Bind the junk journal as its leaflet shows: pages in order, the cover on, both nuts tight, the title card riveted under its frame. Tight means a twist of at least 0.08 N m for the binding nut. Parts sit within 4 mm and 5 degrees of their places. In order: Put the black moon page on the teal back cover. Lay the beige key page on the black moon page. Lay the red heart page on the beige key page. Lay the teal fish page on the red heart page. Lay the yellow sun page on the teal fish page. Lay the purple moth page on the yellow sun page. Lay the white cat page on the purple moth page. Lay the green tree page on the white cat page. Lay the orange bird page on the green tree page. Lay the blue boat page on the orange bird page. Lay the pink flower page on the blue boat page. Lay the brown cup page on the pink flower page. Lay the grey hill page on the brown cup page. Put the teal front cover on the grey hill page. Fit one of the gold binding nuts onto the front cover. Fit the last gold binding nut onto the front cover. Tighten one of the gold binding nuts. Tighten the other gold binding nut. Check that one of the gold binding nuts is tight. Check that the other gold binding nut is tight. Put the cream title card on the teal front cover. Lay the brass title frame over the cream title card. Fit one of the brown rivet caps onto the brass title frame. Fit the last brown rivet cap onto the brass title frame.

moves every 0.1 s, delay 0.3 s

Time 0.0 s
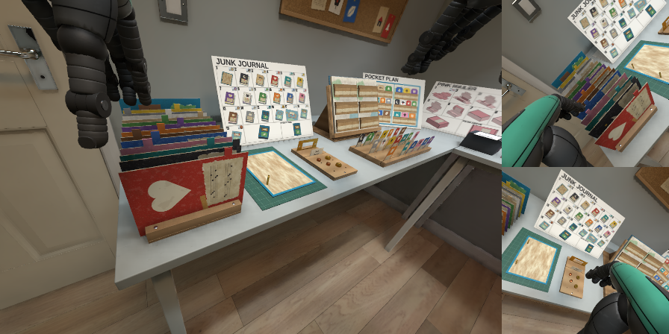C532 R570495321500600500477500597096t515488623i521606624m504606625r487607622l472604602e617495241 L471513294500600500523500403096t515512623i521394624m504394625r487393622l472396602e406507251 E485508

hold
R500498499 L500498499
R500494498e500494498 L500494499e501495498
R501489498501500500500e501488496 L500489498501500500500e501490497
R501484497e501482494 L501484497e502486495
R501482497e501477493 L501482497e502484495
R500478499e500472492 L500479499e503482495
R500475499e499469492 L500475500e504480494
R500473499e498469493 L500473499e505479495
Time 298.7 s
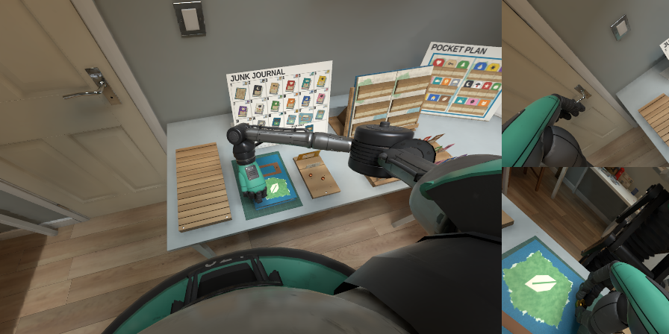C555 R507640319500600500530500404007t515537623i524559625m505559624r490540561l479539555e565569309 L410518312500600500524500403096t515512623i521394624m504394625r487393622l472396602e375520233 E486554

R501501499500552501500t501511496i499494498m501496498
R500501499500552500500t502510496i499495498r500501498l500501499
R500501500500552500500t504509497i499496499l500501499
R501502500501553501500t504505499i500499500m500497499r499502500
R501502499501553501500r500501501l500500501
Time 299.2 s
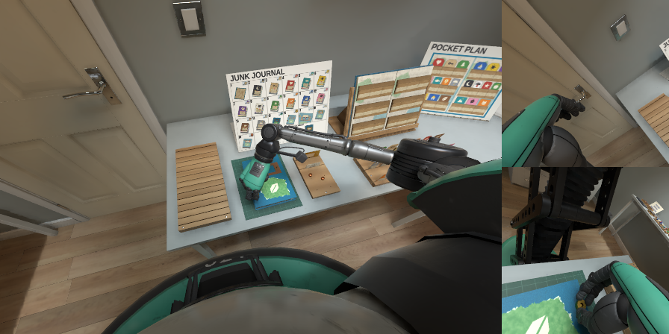C555 R507640319501600500439500421008t513536623i524558624m506559624r490541557l479540552e584571300 L410517312500600500524500403096t515512623i521394624m504394625r487393622l472396602e375520233 E486554

R501502499501551501500t504505499r500500502
R500502499500550501500t505504499i499500500m499498499l501500502e518508468
R500502498500549500500t506502500r500499502l501499502e508526457
R499502498500550500500
R500501499501551500500t503505499e490535457
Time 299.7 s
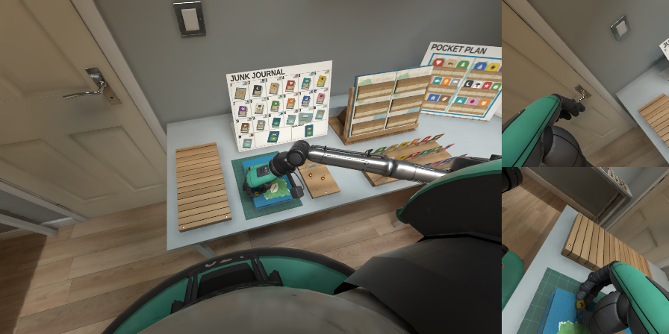C555 R507640319501600500400501504008t512536623i524559625m507559624r490542558l478541552e602568288 L410517312500600500524500403096t515512623i521394624m504394625r487393622l472396602e375520233 E486554

R500500501502551499500i500499500r500500501
R501500502502538499500t499502500m500498500
R501500501501518500500t499499500i500501500m500499500r500500499
R501498500t499498500m500501500r500500499
R501493500t499497500i500502500m500502500
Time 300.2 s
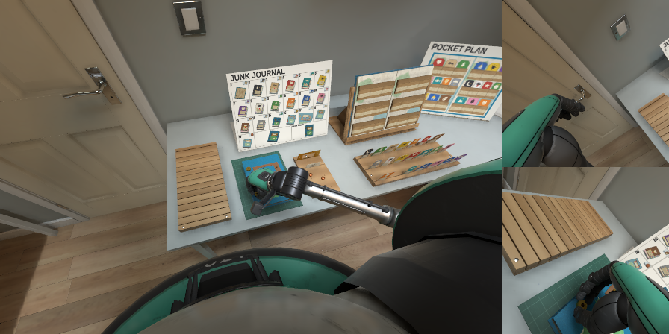C555 R507640318500600499441500581009t516535624i523558625m506561625r490541560l479540554e600584266 L410517312500600500524500403096t515512623i521394624m504394625r487393622l472396602e375520234 E486554

R500488501t500497500i500503500m500502500
R500485501t500497500i500503500m500502500r500500501l500500501
R500487500t500497500i500503500m500502500r500499503l500499502
R500492500i500503500m500502500r500498503l500499504
R500496501r500498503l500499504
